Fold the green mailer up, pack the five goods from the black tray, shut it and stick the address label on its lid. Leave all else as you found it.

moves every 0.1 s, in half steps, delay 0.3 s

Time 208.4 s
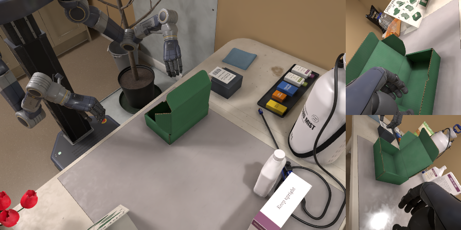C550 R411697417516598486598485512031t515524624i521569625m504570625r488570622l473572609e335710435 L489697485514598487501513599030t515476625i521431626m504430626r488430621l473428609e433695547

R400504460508522500500 L474492500496464506500
R402502460506522500500 L472492502498464506500
R404504462506522498500 L472492504498464506500
R404504460506522498500 L474492504498464506500
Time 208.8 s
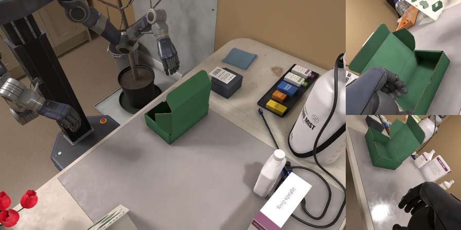C550 R389698409516598489599483495031t515524624i521569625m504570625r488570622l473572609e323713442 L484695486513598488474515595030t515476625i521431626m504430626r488430621l473428609e427700547

R404502460506522500500 L476492504498466504500
R404500462508520500500 L476492502498466504500
R402498464508520498500 L476492502498464506500
R402498466506520498500 L478494504498466506500
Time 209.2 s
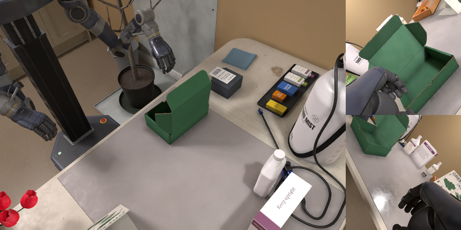C550 R368698401516598491596482478031t515524624i521569625m504570625r488570622l473572609e318714449 L478694486511599490448515584030t515476625i521431626m504430626r488430621l473428609e421704545

R436498480504514500500 L484496504498478504500
R476500492
R496500498
hold
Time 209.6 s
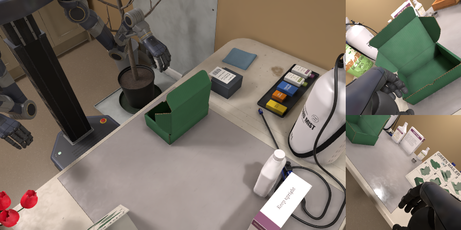C550 R348698394517598493591482463031t515524624i521569625m504570625r488570622l473572609e318714447 L474692487510599490428514568030t515476625i521431626m504430626r488430621l473428609e417706542

hold
hold
hold
L498500500
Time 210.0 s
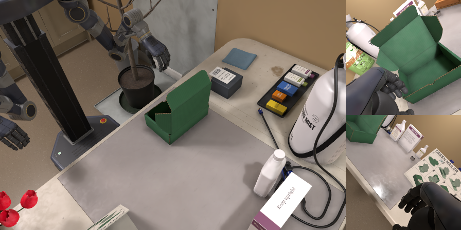C550 R347698393516598493591483462031t515524624i521569625m504570625r488570622l473572609e318714446 L474692487510599490427514567030t515476625i521431626m504430626r488430621l473428609e417706542

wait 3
R498496502e494496502 L496496502
R498482502e494484502 L498482502e502482506
R498466500e498468500 L498466500e504466506
R498458500e500460498 L498456500e504458502
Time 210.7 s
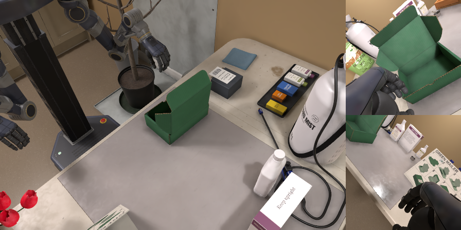C550 R347698393516599493591483462031t515524624i521569625m504570625r488570622l473572609e318714446 L473692487510599491427514567030t515476625i521431626m504430626r488430621l473428609e417706542

R498458500e500458500 L498456502e502458500
R498466502e500462506 L498464502e496464498
R498482502e498478506 L498480502e496480498
hold
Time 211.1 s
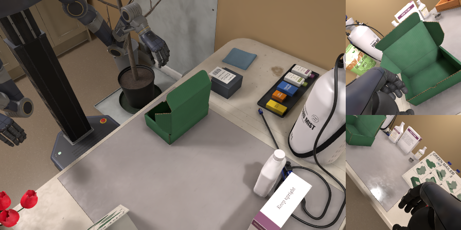C550 R347690393516598493591483462031t515524624i521569625m504570625r488570622l473572609e318708445 L473685487510599491427514567030t515476625i521431626m504430626r488430621l473428609e417700543

hold
L500498500
hold
hold
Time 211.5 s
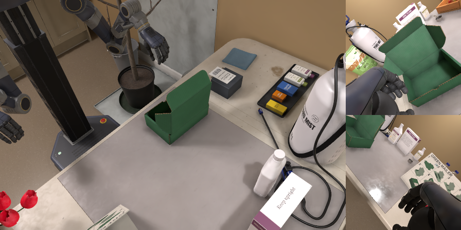C550 R347687393516599493591483462031t515524624i521569625m504570625r488570622l473572609e317703446 L473681487510599491427514567030t515476625i521431626m504430626r488430621l473428609e417695542

B502504500
R498498500 B506510500
B509513500
B506509500
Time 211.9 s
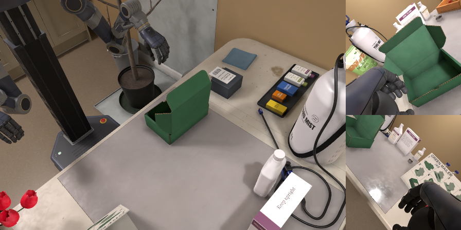C550 R347687393516598493591483462031t515524624i521569625m504570625r488570622l473572609e318703446 L473681487510599491427514567030t515476625i521431626m504430626r488430621l473428609e417695543

hold
B500501500
B501501500
B502502500
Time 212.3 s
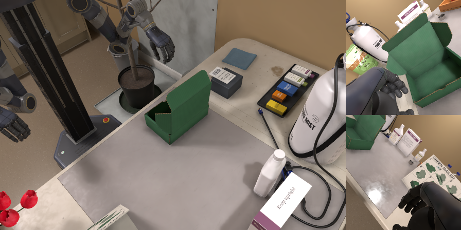C550 R353687395515599493591483462031t515524624i521569625m504570625r488570622l473572609e322703447 L480682488509599490427513567030t515476625i521431626m504430626r488430621l473428609e422695544

B502503500
B503505500
B503505500
B503505500
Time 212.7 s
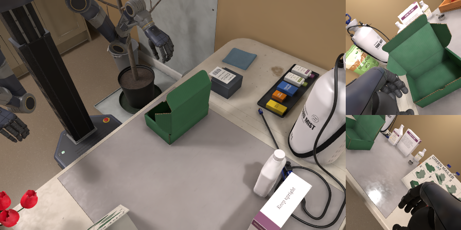C550 R352687395516598493591483462031t515524624i521569625m504570625r488570622l473572609e323703447 L479681488510599491427514567030t515476625i521431626m504430626r488430621l473428609e422695544

B504506500
B504507500
B504507500
B505507500
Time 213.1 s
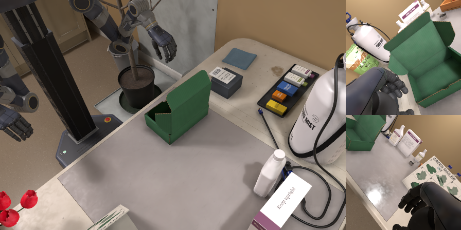C550 R355687395516598493591483462031t515524624i521569625m504570625r488570622l473572609e325703448 L482681489510599490427514567030t515476625i521431626m504430626r488430621l473428609e425695545

B505508500
B505509500
B505509500
B506509500
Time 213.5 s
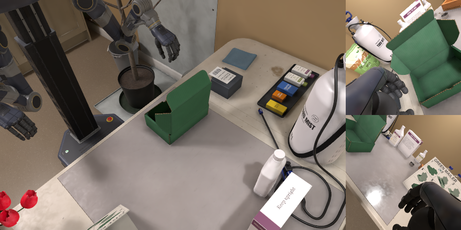C550 R359687396516598493591483462031t515524624i521569625m504570625r488570622l473572609e329703449 L485681490510599490427514567030t515476625i521431626m504430626r488430621l473428609e428695546

B506509500
B506509500
B505508500
B505508500
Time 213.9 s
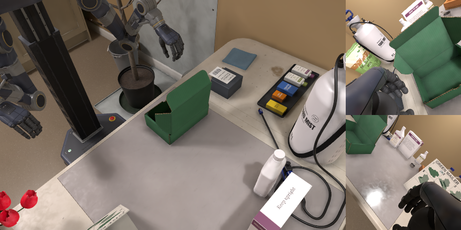C550 R363687398516598493591483462031t515524624i521569625m504570625r488570622l473572609e333703450 L490681492510599490427514567030t515476625i521431626m504430626r488430621l473428609e433695547

B506509500
B506509500
B505509500
B505508501
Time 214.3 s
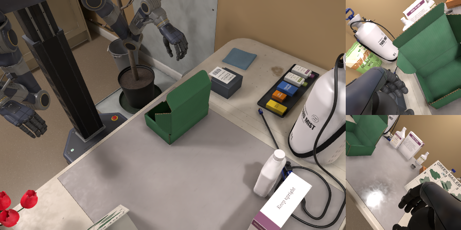C550 R367687399516598493591483462031t515524624i521569625m504570625r488570622l473572609e338703451 L494681493510599491427514567030t515476625i521431626m504430626r488430621l473428609e437695548

B505507500
B504507500
B504507500
B504506500
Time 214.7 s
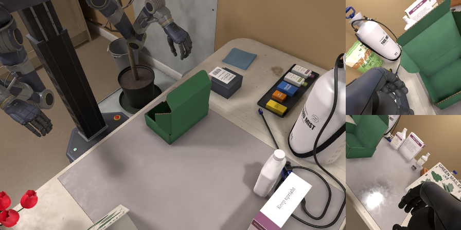C550 R372687400516598493591483462031t515524624i521569625m504570625r488570622l473572609e342703453 L499681494510599490427514567030t515476625i521431626m504430626r488430621l473428609e441695549

B504505500
B503505500
B502504500
B502503500
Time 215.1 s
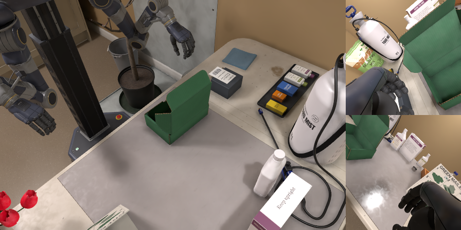C550 R375687401516598493591483462031t515524624i521569625m504570625r488570622l473572609e345703454 L502681495510599490427514567030t515476625i521431626m504430626r488430621l473428609e445695550

B502503500
hold
hold
hold
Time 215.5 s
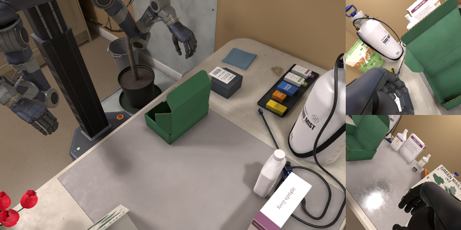C550 R377687402516598493591483462031t515524624i521569625m504570625r488570622l473572609e348703454 L504681495510599490427514567030t515476625i521431626m504430626r488430621l473428609e447695551

hold
hold
hold
hold
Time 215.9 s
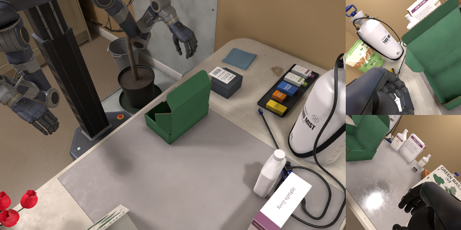C550 R377687402516598493591483462031t515524624i521569625m504570625r488570622l473572609e348703454 L504681496510599491427514567030t515476625i521431626m504430626r488430621l473428609e447695551

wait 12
R526506508496486502500 L524502518500486498500
R556514518492472502500 L552504534498472496500
R570518524490466502500 L564506538498466496500
R572518526490466502500 L564506538500466496500
R572518524490466502500 L564502538500468496500
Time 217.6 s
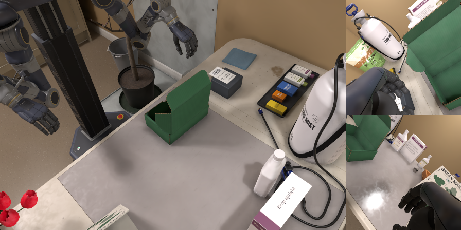C550 R380687402516598493593483466031t515524624i521569625m504570625r488570622l473572609e348703455 L506682497511599491424514564030t515476625i521431626m504430626r488430621l473428609e447695551

R570516524490466502500 L562498538498468494500
R570514522490466502500 L562500536498466494500
R570512522490468502500 L564502536500466496500e520488504
R570512522490468502500 L564502536500466496500e524486504
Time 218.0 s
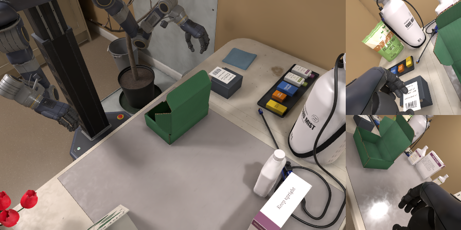C550 R396692407516598490598484493031t515524624i521569625m504570625r488570622l473572609e347703457 L521683505515599493411516543030t515476625i521431626m504430626r488430621l473428609e449694551

R570514522490466502500 L564502538498466494500e522488502
R574518526490466502500 L564504536498468494500
R578522530490468500500 L558502530500470496500
R582524534490472500500 L534500518500482496500
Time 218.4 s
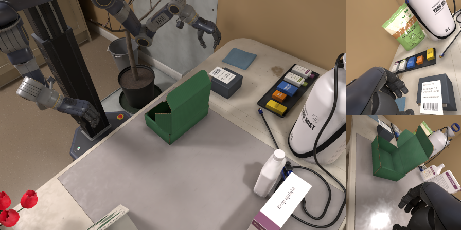C550 R412695412516598487597487519031t515524624i521569625m504570625r488570622l473572609e349703453 L536683513519598497404519518030t515476625i521431626m504430626r488430621l473428609e454692552

R584526536490476500500
R584528536490478498500 L498498502
R582530534490478498500
R584534534490480498500
